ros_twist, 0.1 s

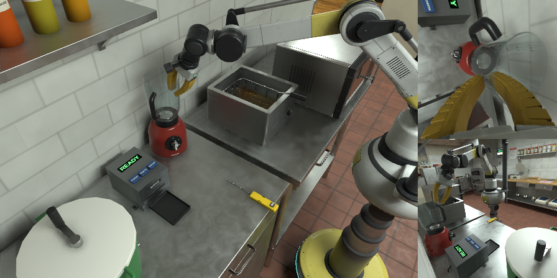R 793 333 1216, 47 -1 -88, 88 0 47, 11. Camera 109 992 1838, 46 -58 -68, -79 -62 -1

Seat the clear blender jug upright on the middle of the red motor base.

twist: {linear: {x: -0.001, y: -0.008, z: -0.001}, angular: {x: 0.06, y: 0.05, z: 0.00}}
gripper: {position: 0.051}
